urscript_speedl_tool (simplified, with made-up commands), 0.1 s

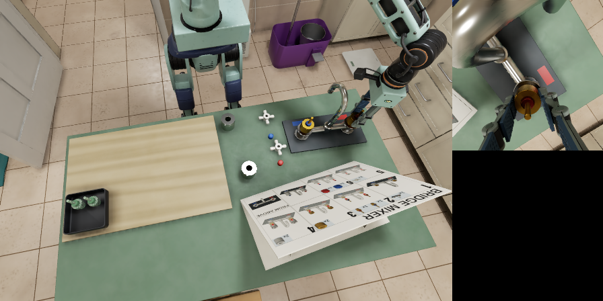R 444 669 414, 0 100 0, 17 0 99, 39. Base. Camera 1639, 1 92 40, 100 -1 0

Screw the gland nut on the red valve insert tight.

speedl(in_tool([0.000, 0.000, 0.000, 0.00, 0.00, 0.00]), a=5)
rq_move(204)
set_base([0.000, 0.000, 0.00])
